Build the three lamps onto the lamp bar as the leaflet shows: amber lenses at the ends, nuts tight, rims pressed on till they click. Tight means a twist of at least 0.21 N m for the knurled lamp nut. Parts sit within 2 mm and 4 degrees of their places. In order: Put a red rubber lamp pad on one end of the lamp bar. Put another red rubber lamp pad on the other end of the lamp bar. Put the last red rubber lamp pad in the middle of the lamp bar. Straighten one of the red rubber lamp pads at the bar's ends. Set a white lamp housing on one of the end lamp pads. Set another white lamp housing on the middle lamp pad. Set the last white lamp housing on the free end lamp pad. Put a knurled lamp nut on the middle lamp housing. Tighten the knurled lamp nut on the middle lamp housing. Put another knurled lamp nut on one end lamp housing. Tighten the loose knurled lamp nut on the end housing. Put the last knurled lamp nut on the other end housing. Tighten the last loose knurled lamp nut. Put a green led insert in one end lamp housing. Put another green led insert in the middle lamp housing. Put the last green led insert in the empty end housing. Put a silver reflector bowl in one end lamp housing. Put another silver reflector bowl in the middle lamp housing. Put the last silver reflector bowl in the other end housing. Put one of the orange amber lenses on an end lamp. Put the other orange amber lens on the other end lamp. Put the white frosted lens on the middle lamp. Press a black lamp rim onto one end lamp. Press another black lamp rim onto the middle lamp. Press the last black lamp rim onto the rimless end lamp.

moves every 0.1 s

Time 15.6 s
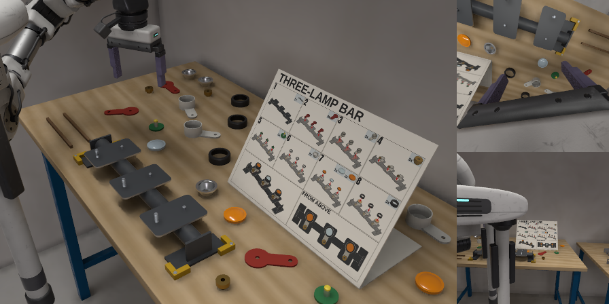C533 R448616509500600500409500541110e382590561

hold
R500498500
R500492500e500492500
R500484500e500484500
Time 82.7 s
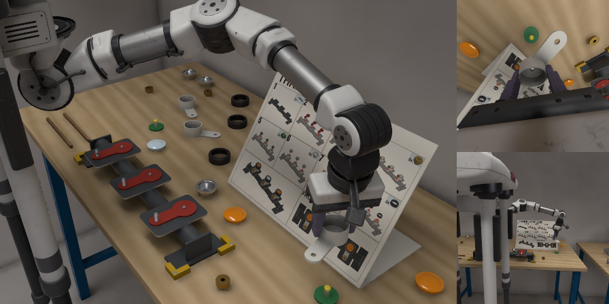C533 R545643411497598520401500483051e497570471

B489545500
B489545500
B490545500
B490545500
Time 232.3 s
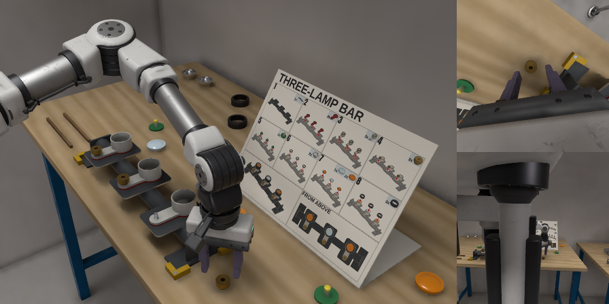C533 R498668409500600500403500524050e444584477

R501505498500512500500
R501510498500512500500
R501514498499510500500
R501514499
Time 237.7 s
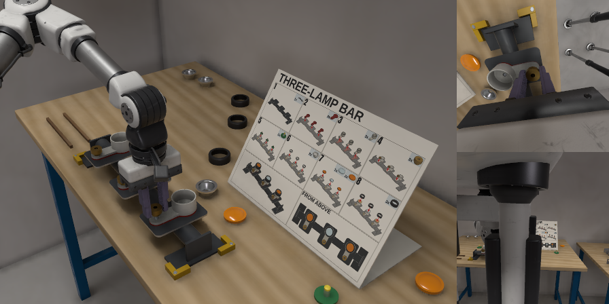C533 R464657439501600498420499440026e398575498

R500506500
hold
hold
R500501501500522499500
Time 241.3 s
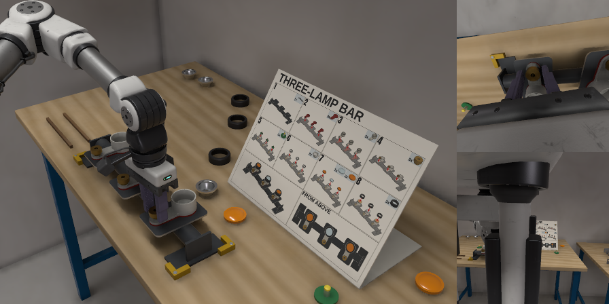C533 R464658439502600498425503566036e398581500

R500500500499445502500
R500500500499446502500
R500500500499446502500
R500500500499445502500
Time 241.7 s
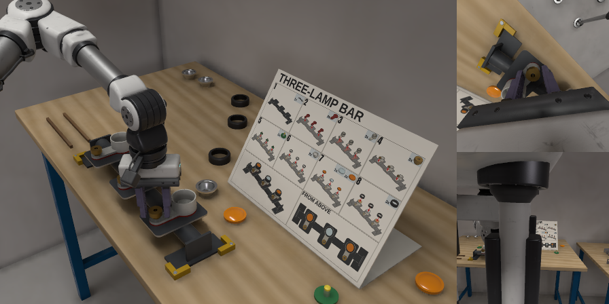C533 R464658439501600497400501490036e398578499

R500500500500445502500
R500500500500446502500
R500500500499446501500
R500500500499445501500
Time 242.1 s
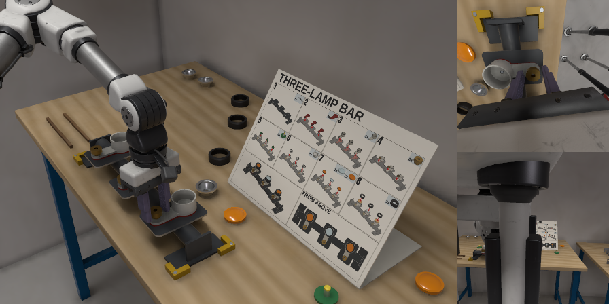C533 R464658439502600497448499415036e398574498

R499500500500445502500
R500500500500445502500
R500500500499446501500
R500500500499446501500
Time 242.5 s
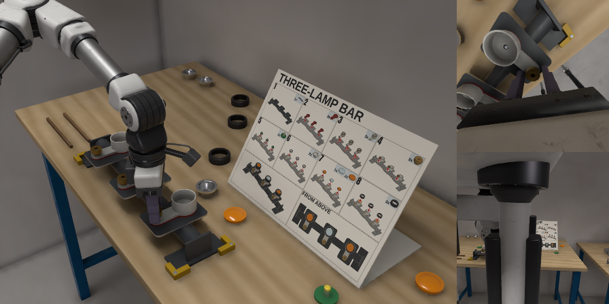C533 R464658439502600498517497401036e398571497

R500500500499445502500e499506502
R500500500499445502500e499514504
R500500500500445502500
R500500500500446502500
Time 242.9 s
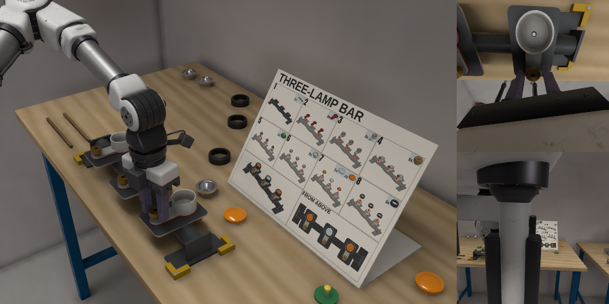C533 R464658439501600498584498446036e398572497

R500500500500446501500e500494498
R500500500499445501500
R500500500499445502500
R500500500499449502464
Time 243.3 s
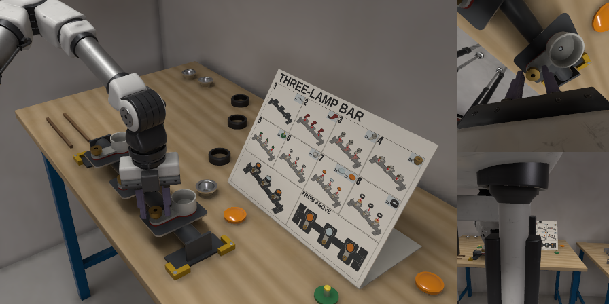C533 R464658439501600498597499524036e399569496

R500500500500468501500
hold
hold
hold
hold
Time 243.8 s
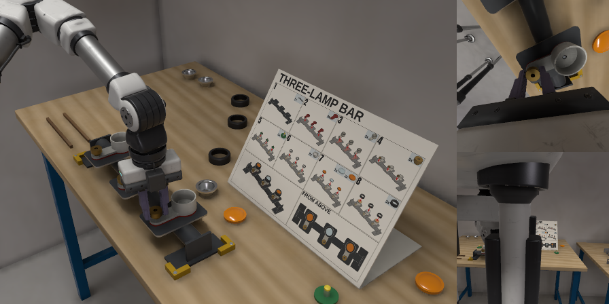C533 R464658439502600498591499542026e399568495

R500500500500504500500
R500500500500523500500
R500500500500543499500
R499500500500553498500
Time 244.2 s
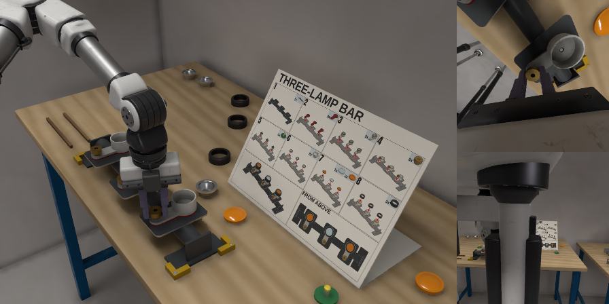C533 R464658439501600498600499510026e399569496

R499500500501554498500
R499500500501554497500
R499500500500555497500
R499500500500555498500
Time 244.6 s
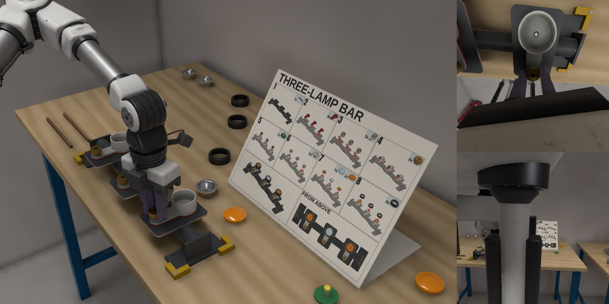C533 R464658439501600498575498434026e399573497

R499500500500555498500
R499500500500555498500
R499500501500555498500
R499500501500555498500
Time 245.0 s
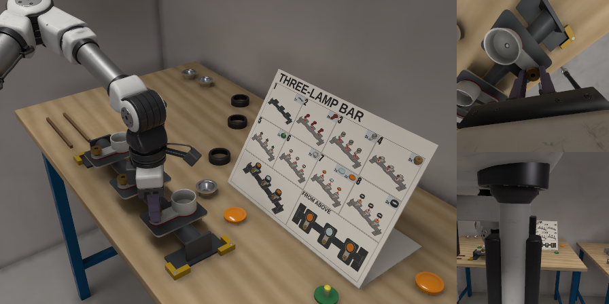C533 R464658439501600498502498400026e398576498

R499500501500554498500
R499500501500554498500
R499500501500555498500
R499500501501555498500
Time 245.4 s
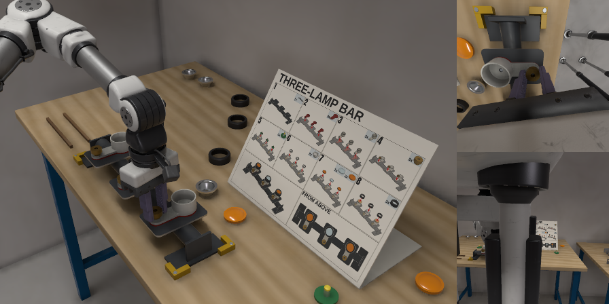C533 R464658439502600497428499430026e397579499

R499500502501555498500
R500500502501555498500
R500500502501554498500
R500500502502554498500
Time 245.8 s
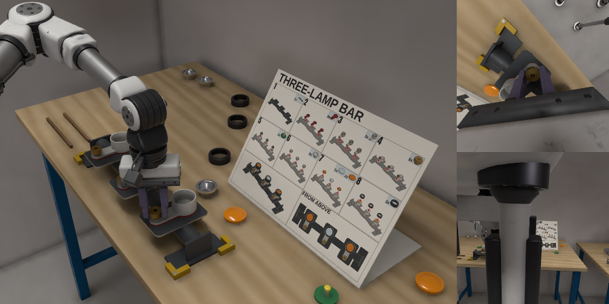C533 R464658439501600497400501505026e397582500

R500500501502555497500
R500500501501555497500
R500500501500555497500
R500500501500555497500
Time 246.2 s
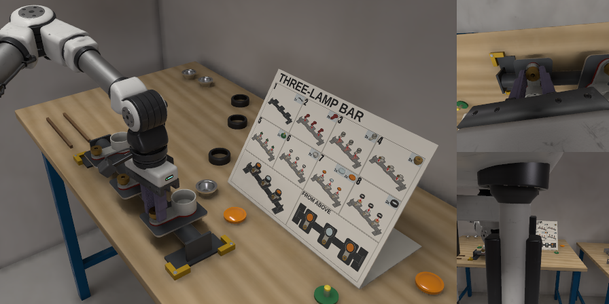C533 R464658439501600498445502583026e397584500

R500500501501554497500
R500500501501554498500
R500500501500555498500
R500500501500555498500
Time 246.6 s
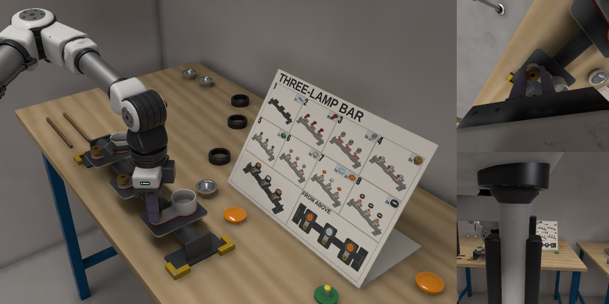C533 R464658439501600498513502599026e397585500

R500500501501551498500
R500500501501532499500
hold
hold
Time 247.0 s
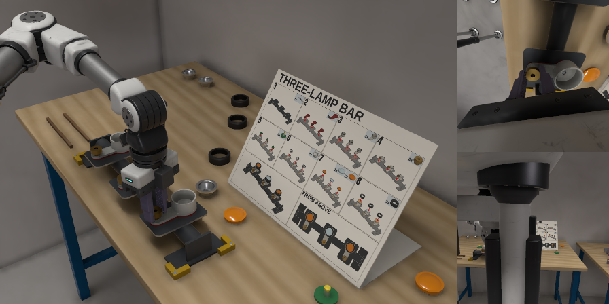C533 R464658439501600498558502581026e397586500

R500500501500500499500
hold
hold
R500500501501499500514
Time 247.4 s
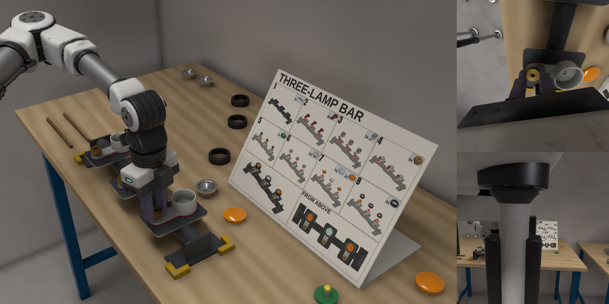C533 R464658439501600497559501581026e397586501

R500500501501499500510
hold
R500500500500500500500
hold
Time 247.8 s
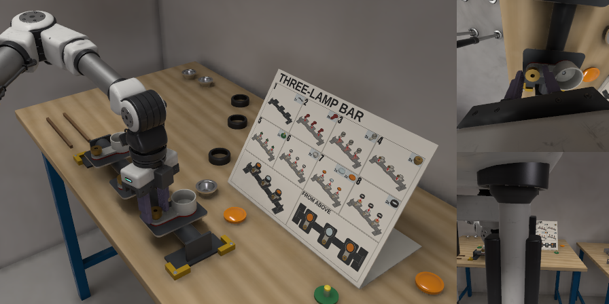C533 R464658439501600498558501581036e397586500

hold
R500500500500496500500
R500500500500477500500e500503500
R500500500500457501500
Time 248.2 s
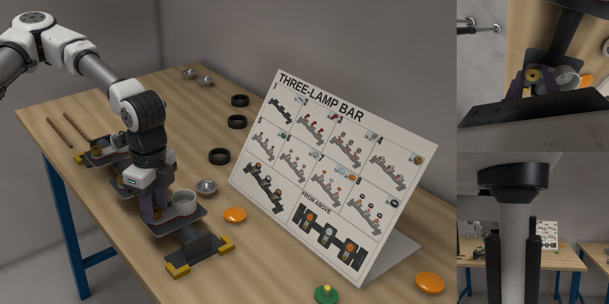C533 R464658439502600498538501593036e397586501

R500500500499447502500
R500500500499445502500
R500500500499445502500
R500500500499446501500
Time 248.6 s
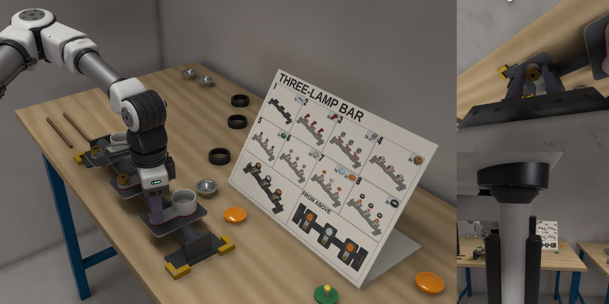C533 R464658439501600498458503591036e397585500

R500500500499446501500
R500500500499445502500
R500500500499445502500
R500500500499446502500
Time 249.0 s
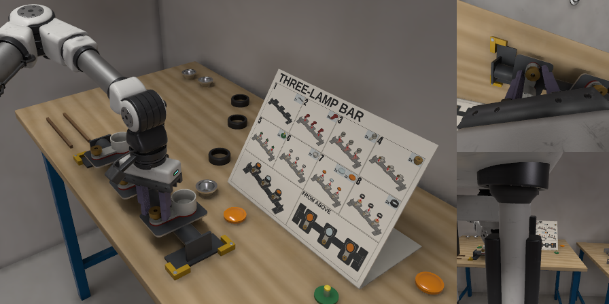C533 R464658439502600497405502531036e397583500

R500500500499446502500
R500500500500445502500e501499500
R500500500500445502500
R500500499499446501500
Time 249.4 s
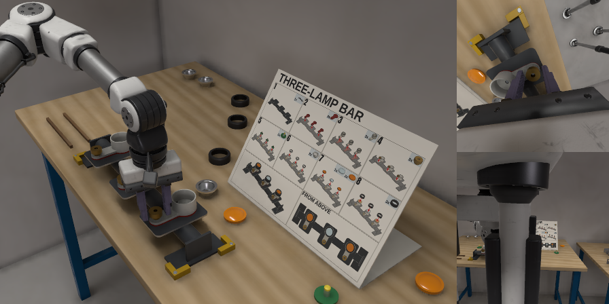C533 R464658439501600498413500451036e398581500

R500500500499446501500
R500500500499445502500
R500500500499445502500
R500500500500446502500
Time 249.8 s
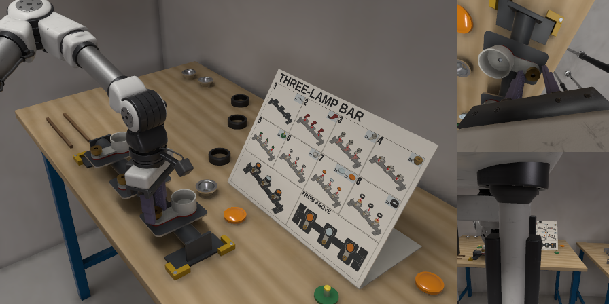C533 R464658439501600498486498401036e398578499

R500499500500446502500
R500499500499445501500
R500500500499445501500
R500500500499445502500
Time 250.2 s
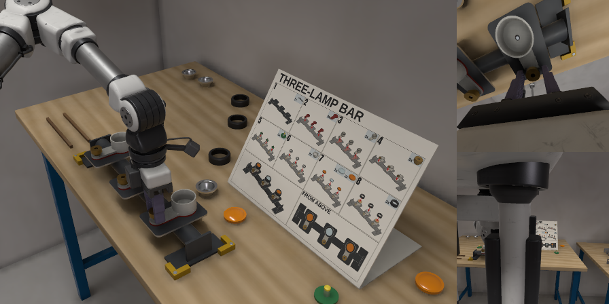C533 R464658439502600497555497416036e398575498

R500500500500446502500e503496498
R500500500500446502500
R500500500499445502500
R500500500499445501500
